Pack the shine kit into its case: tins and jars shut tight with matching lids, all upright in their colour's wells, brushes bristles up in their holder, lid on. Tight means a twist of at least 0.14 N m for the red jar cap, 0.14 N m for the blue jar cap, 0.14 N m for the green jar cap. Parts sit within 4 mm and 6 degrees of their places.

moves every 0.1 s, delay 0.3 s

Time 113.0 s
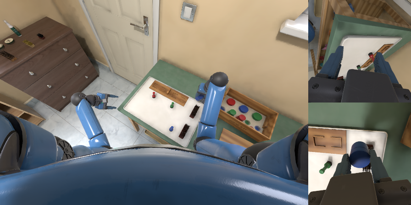C562 R577669351502598518596503473042e558648271 L429682346552578534523449583066e439651260

R557499488494469495500 L433496469497502525500
R550500487495472498500 L434494464494502524500
R536500490497480499500 L439494460492502522500
R521499495498488499500 L444494458491502520500
R509499498 L452495460491501518500
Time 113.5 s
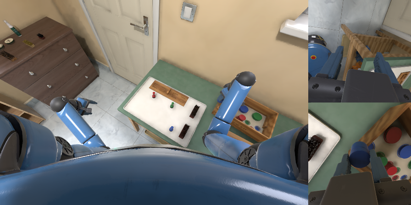C563 R612668346510599512593486535042e569645277 L391681334512593534547464581066e436651259

L461496466492501515500
L474497476494501510500
L484498486496500506500
L492499494
R500500500500499500500 L498499498499500501500
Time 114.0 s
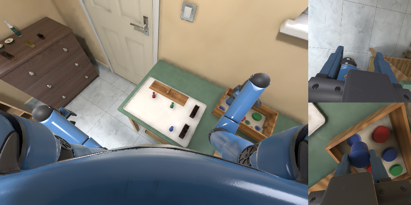C562 R623668343508599510583487554042e574643278 L363679313480596520557494582066e435651258

hold
hold
R499510499497501503500
R498522498493501506500
R498530497493500505500
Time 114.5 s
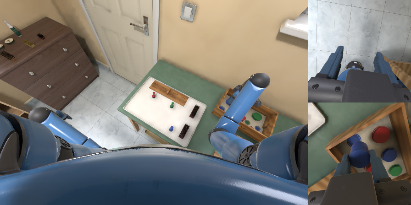C562 R623668343508599510583487555042e574643278 L359678309475595517557500582066e435651257

R499533497495500504500
R499531498497500502500
R499525499
R499518500
R499510500
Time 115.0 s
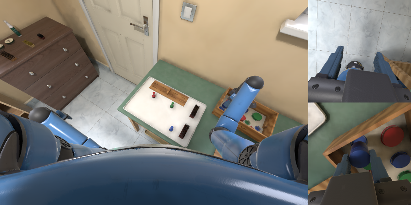C563 R622681342500600501584499555042e575642279 L359678309475595517557500582066e435651257

R500504500
hold
hold
hold
hold
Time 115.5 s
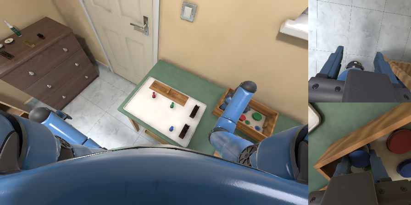C562 R622690342500600500584500555042e574643278 L359678309475595517557500582066e435651257

R500502500
R500504499
R500505499
R501504500
hold
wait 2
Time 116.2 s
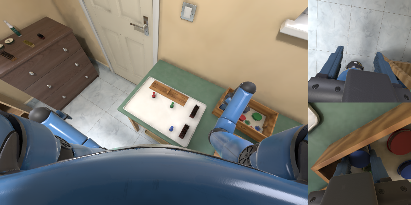C562 R622692342500600500584500555042e574643278 L359678309475595517557500582066e435651257

hold
R500502499
R500504499500500501514
R500503500500500501509
hold
R500501500
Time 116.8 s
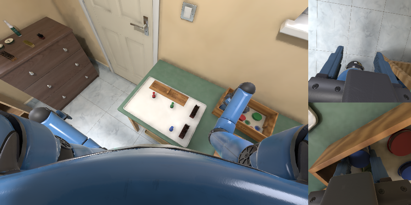C562 R622693342500600500584500555042e574643278 L359678309475595517557500582066e435651257

hold
hold
R500497499
R500485499
R500472499
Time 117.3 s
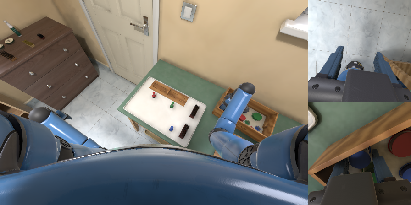C562 R622693342499600500584501555051e574643278 L359678309475595517557500582066e435651257

R499463501501500499500
R494463504501500499500
R479475510502500499500
R463490517502500499487
R452500522
